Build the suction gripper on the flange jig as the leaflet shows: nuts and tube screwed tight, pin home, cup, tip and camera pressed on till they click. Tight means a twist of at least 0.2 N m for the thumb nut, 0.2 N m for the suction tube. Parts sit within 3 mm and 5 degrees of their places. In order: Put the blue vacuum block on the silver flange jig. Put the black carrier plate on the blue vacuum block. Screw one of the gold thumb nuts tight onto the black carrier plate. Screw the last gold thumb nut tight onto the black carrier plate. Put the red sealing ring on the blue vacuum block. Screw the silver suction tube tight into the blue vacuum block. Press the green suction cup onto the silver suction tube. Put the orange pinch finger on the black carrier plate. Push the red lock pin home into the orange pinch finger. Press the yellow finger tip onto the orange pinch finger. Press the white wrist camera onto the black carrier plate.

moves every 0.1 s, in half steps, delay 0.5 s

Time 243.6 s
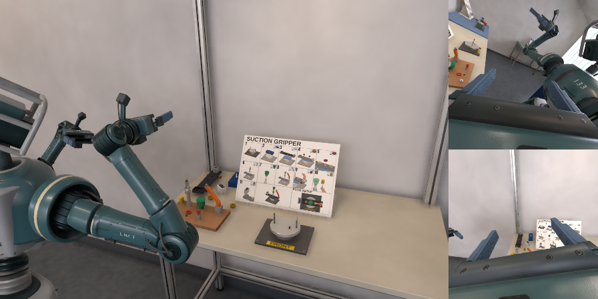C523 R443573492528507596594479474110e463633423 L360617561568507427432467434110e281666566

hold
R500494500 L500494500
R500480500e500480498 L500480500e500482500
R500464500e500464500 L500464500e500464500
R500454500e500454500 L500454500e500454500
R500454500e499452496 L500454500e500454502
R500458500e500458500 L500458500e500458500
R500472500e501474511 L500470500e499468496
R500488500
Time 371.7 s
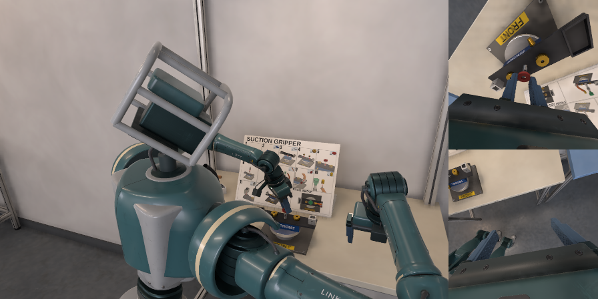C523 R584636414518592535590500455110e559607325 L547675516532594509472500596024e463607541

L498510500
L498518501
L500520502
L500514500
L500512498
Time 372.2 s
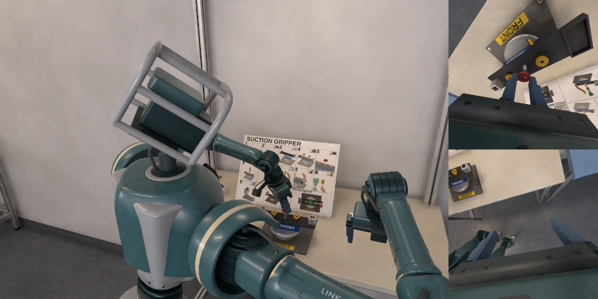C523 R584636414518592535590500455110e559607324 L547675516532594509472500596024e463607541

L500514498
hold
hold
hold
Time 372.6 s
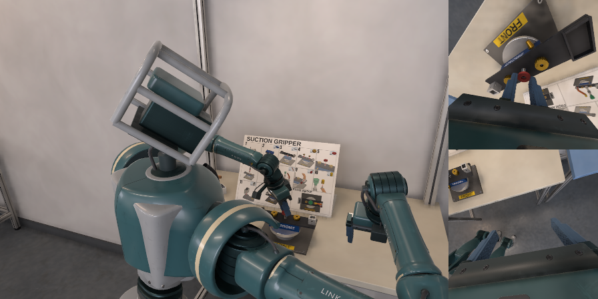C523 R584636414518592535590500455110e559607324 L547678517532594509472500596024e463609541

L498498500
hold
hold
L500506500
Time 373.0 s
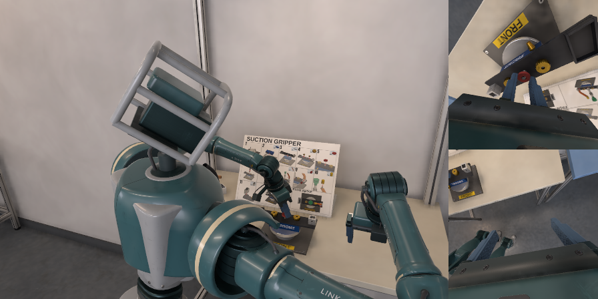C523 R584636414518592535590500455110e559607324 L547680516532594509472500596024e464610541

L500510500
L500514500
L498512500
hold
hold
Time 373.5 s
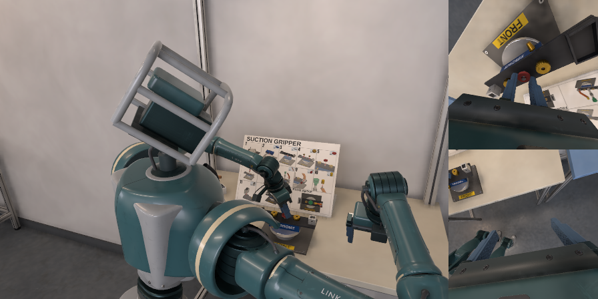C523 R584636414518592535590500455110e559607324 L547680516532594510472500596024e464610541

L498504500500500500515
L500502500500500500512
hold
L500502498
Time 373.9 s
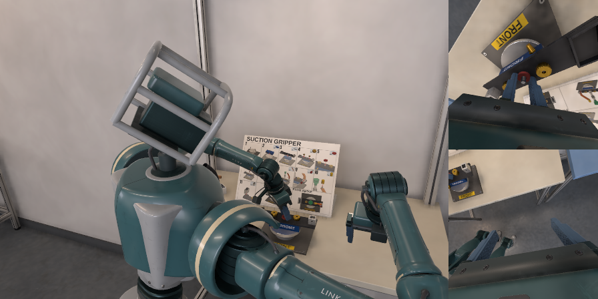C523 R584636414518592535590500455110e559607324 L547682516532594509472500596024e464611541

hold
hold
hold
hold
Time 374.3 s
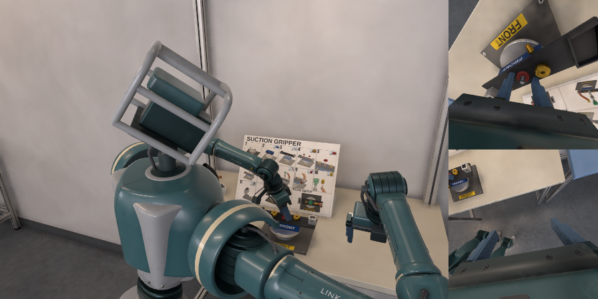C523 R584636414518592535590500456110e559607324 L547682517532594510471500596036e464611541

L500476500
L493452504498496501512
L465446522493482502500
L431458542487466503500
L409464555484454504500
L400466559484448506500
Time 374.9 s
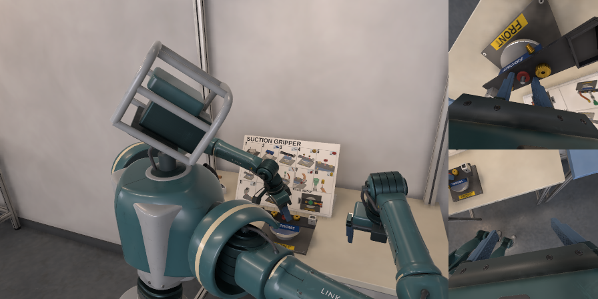C523 R584636414518592535590500455110e559607324 L547682516532594509472500596036e464611541

L398468560484444506500
L398468560482442506500
L397472562483440508500
L397476562483438508500
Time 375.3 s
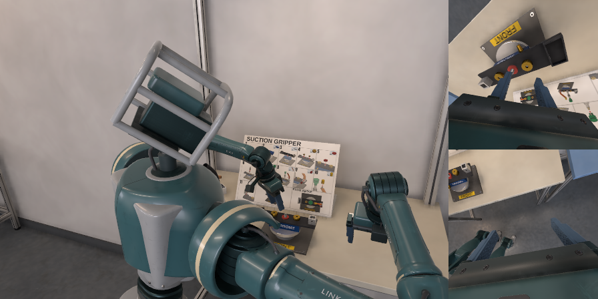C523 R584636414518592535590500456110e559607324 L537672522529595508456506589048e455607544

L395478564486436507500
L393482563488436507500
L395486564487434509500
L395488564487432509500
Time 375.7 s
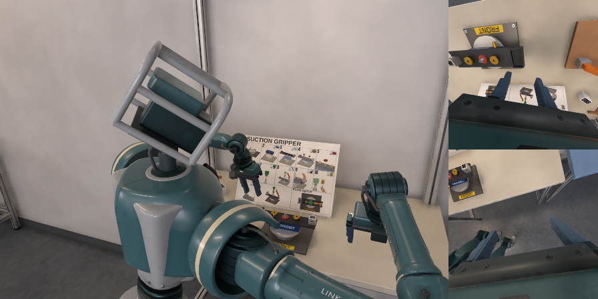C523 R584636414518592535590500456110e559607324 L515665535522597507424513563048e433605547

L395492564489430510500
L395496562492430508500
L398500560494432509500
L400500559494434509500
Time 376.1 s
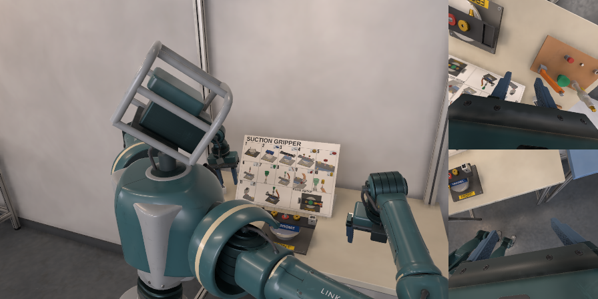C523 R584636414518592535590500455110e559607324 L492660548515599505403514520048e412605544

L410502553496440509500
L422508546496448507500
L449522530499464506500
L473532516499482504500
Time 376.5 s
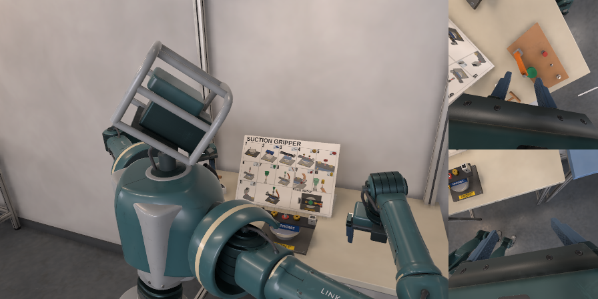C523 R584636414518592535590500455110e559607324 L473659559509600503404509475048e396606537

L492524506
L500510502e500506500
Le500506500
hold
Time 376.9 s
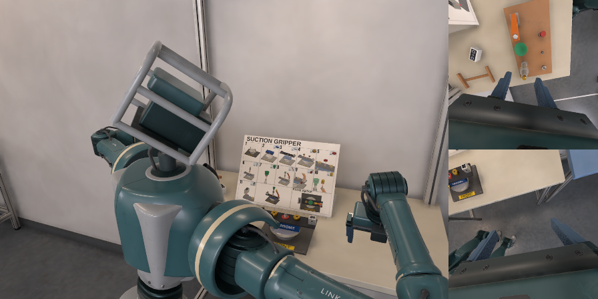C523 R584636414518592535590500455110e559607324 L452660571502600500426502433048e388606532

hold
hold
hold
L500520500
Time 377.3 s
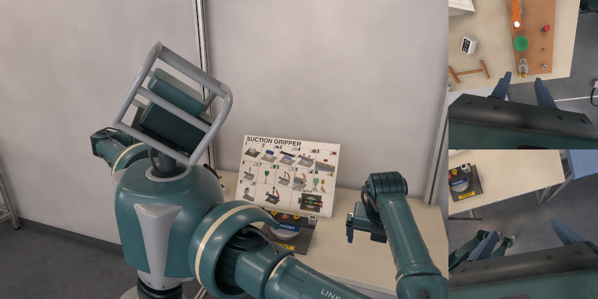C523 R584636414518592535590500455110e559607325 L450665572501600500429501429048e387607531

L500542500
L500554500
L500556500
L498556500
L498552500
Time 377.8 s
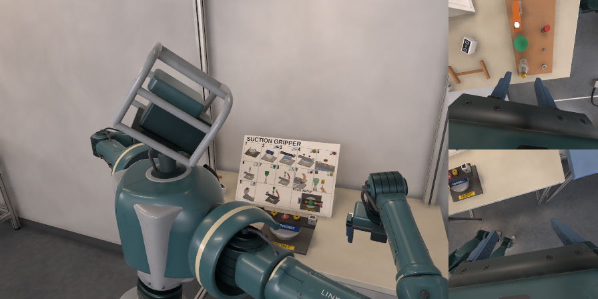C523 R584636414518592535590500455110e559607325 L450665572501600500429501429048e387607531

L500542500
L500530500
L500518500
hold
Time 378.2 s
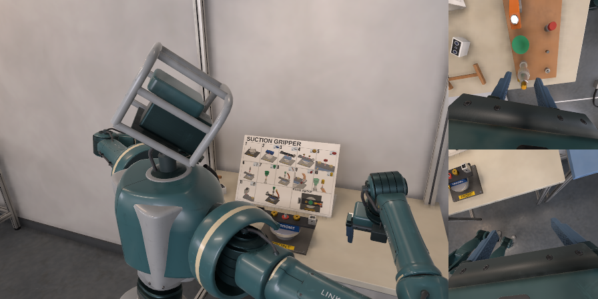C523 R584636414518592535590500455110e559607325 L450676572501600500429501429048e388607532

hold
L500498500500500498460
L500498500500500498460
L500500500500500500460
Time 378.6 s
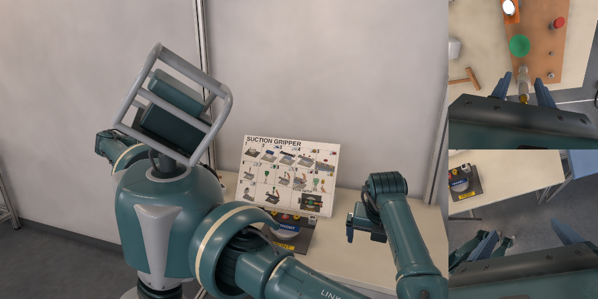C523 R584636414518592535590500455110e559607325 L450684573501600500429501429048e389608533

L500500500500500500463
hold
hold
hold
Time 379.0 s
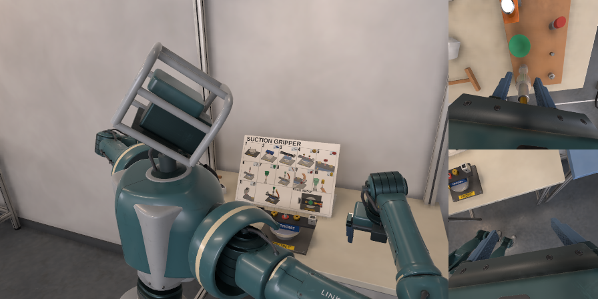C523 R584636414518592535590500455110e559607325 L450685573501600500429501429041e389608533

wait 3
L500482500
L500464502
L502456509
L502460523
L503472554
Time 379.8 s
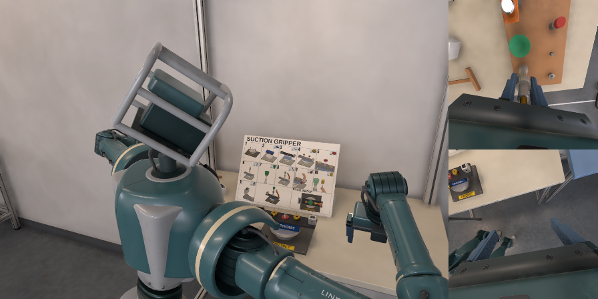C523 R584636414518592535590500455110e559607325 L450684573502600500429501429026e389608533

L508480581500496502500
L532482576501480502500
L559480550502462500500
L585476507502444500500
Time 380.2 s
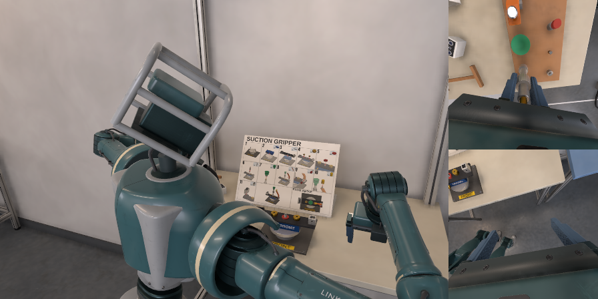C523 R584636414518592535590500455110e559607325 L450679573502600501429502429026e388607532

L605472471502432500500e558494525
L611472452502424500500e558492523
L609472447500420500500e560492522
L601472444499418498500e560494515
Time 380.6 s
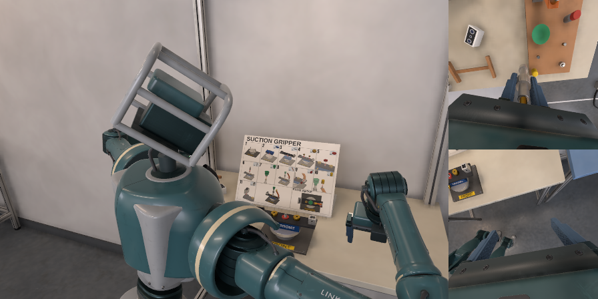C523 R584636414518592535590500455110e559607325 L452673587501600500433501425026e397608537

L596470440500416498500e561492514
L591470437500416500500e562488510
L588474438500416500500
L584478437498416500500
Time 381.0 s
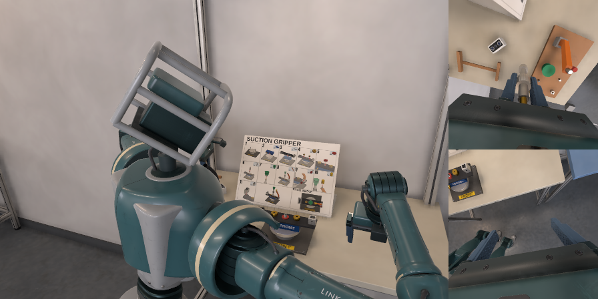C523 R584636414518592535590500455110e559607325 L473668584501600501475501403026e410607543

L583480435499416498500
L580482430500416500500
L579486427500416500500
L577488427500416500500
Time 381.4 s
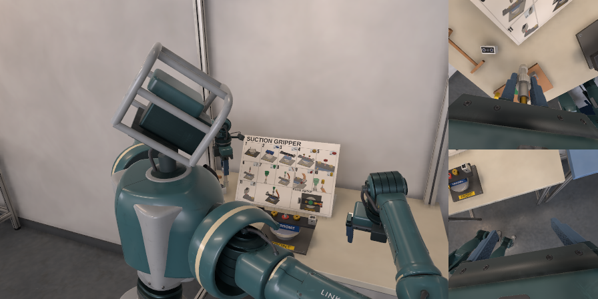C523 R584636414518592535590500455110e559607325 L491663573501600501527501404026e423606546

L575490424500416500500
L572492420500416500500e572486484
L570496415500416498500
L568496414500416498500
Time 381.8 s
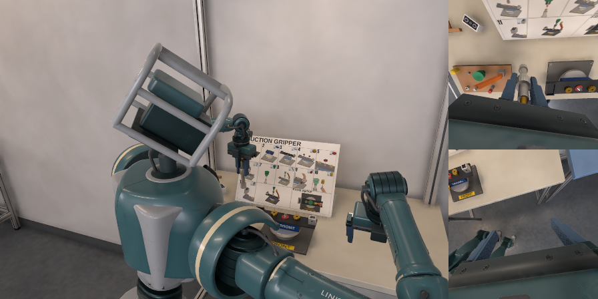C523 R584636414518592535590500455110e559607325 L512657558501600500582500443026e437604547

L562498411498418500500
L555502415498426500500
L546508425500436500500
L531520452500456500500
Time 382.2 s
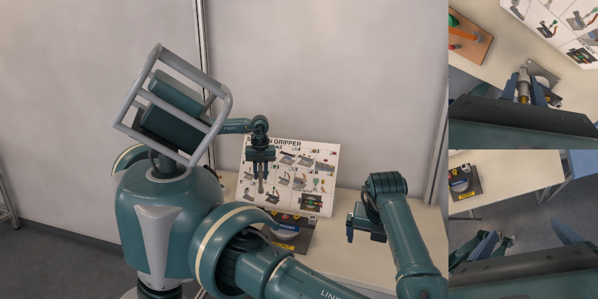C523 R584636414518592535590500455110e559607325 L528655541500600500600500500026e453602545

L517530475500478500500
L504524493500492500500
L500510498
hold
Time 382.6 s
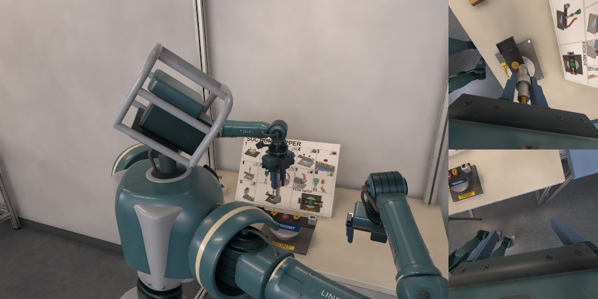C523 R584636414518592535590500455110e559607325 L541655523501600500583500556026e468601539

L500498500
hold
hold
hold
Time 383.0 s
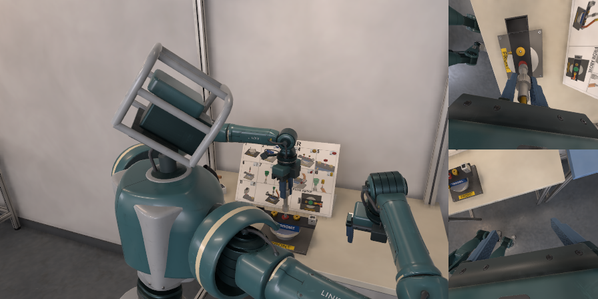C523 R584636414518592535590500456110e559607325 L546660516500600500569500572026e474603536

L500508498499498498500
L501514496
L500516498
L500514500
L500514500
L498512500
L500508500
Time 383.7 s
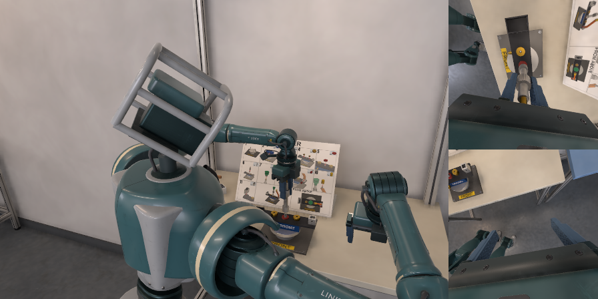C523 R584636414518592535590500455110e559607325 L546660516501600500569500572026e474604536

L500502500
hold
hold
hold
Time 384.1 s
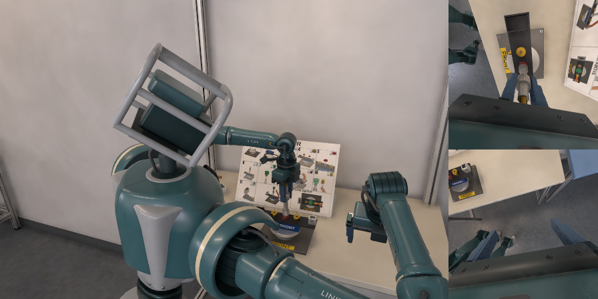C523 R584636414518592535590500455110e559607325 L546664516501600500569500573026e474605536

L500502500500508500500
L500502500500546500500
L500502500500586500500
L500502500500604500500
L500502500500608500500
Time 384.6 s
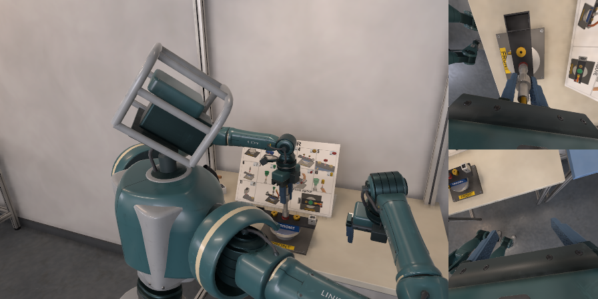C523 R584636414518592535590500455110e559607325 L546665516501600500569499572026e474606536

L500502500500610498500
L500502500500610498500
L502502500500608498500e500496500
L502502500500608498500
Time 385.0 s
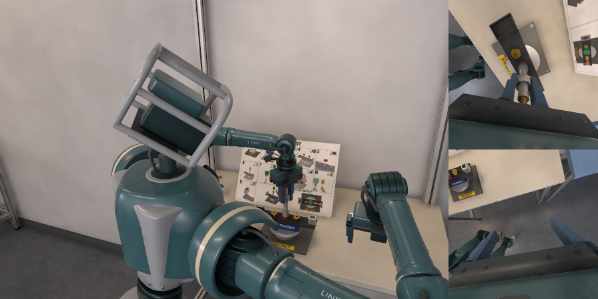C523 R584636414518592535590500455110e559607325 L546665516501600499592499538026e474606536

L502502500500610498500
L502502500500610498500
L502502500500610498500
L502502500500610498500
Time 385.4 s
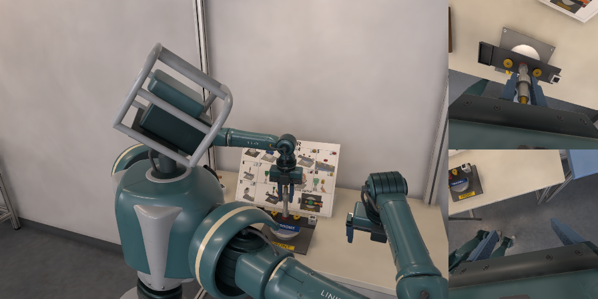C523 R584636414518592535590500455110e559607325 L546665515501600499592499461026e474607536

L502502499499610498500
L502502499499610498500
L502502499499608498500
L502502499499608498500
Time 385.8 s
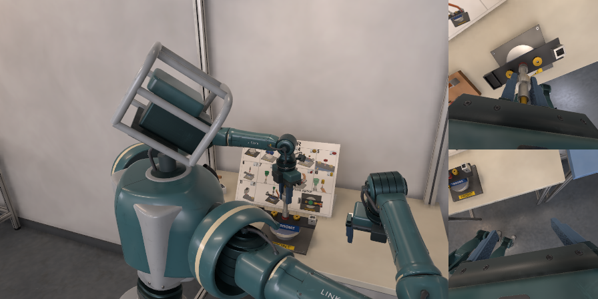C523 R584636414518592535590500456110e559607325 L546665516500600500536500407026e474606536

L502502499499610498500
L502502499498610500500
L502502499500610500500
L500502498500610498500
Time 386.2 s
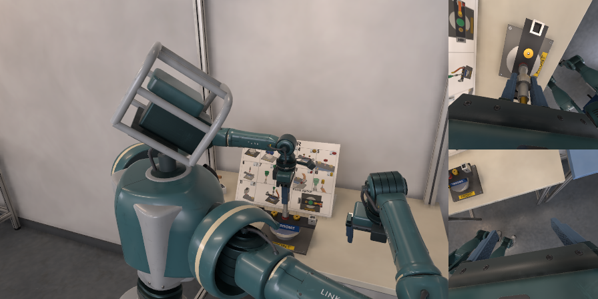C523 R584636414518592535590500455110e559607325 L546665516500600500458500409026e474607536

L500502498500610500500e500496502
L500502498500610500500
L500502498500608500500
L500502498500608500500
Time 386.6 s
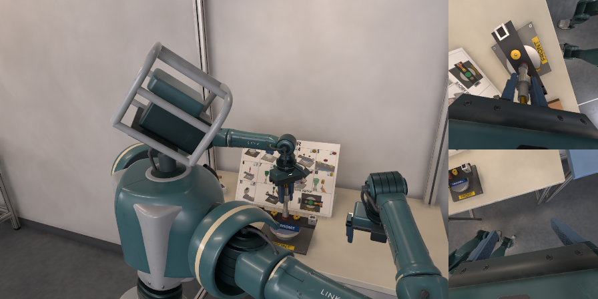C523 R584636414518592535590500455110e559607325 L546665516501600500406501467026e474607536

L500502498500610500500
L500502498500610500500
L500502498498610500500
L500502498498602500500
